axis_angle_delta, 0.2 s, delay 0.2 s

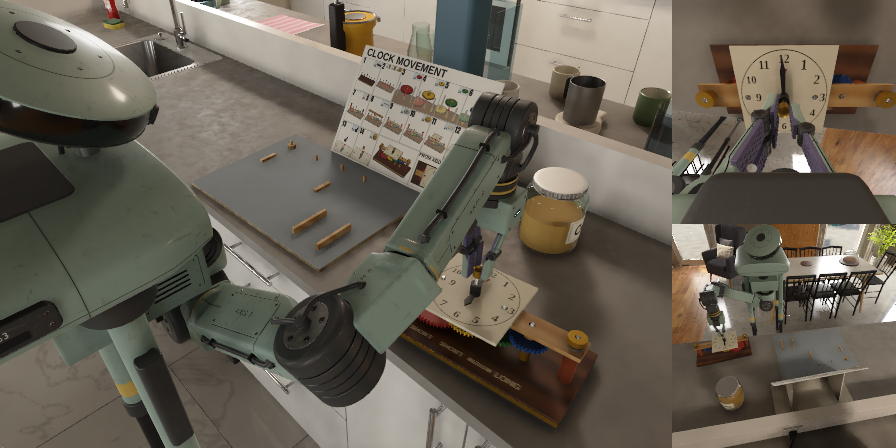R 581 -294 167, 0 0 -100, 13 -99 0, 13. Base. Camera 25 -621 719, 51 62 -60, 75 -66 -5

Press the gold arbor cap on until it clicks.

position: 0.0 0.0 -0.6; gripper: 0.7
